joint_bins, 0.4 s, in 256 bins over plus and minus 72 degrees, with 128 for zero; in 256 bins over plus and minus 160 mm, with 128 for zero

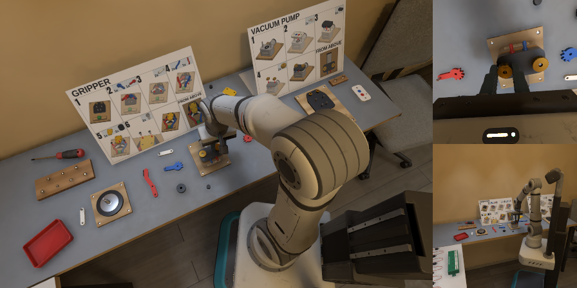R joints 52 3 132 0 45 -168, 271 -272 888, 0 1 -100, 90 43 0, 24. Torso joints 380. Base. Camera 196 114 1651, 10 -46 -88, -99 -14 -3

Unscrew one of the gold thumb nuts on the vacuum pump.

128 128 128 128 128 128 89 128 128 128 128
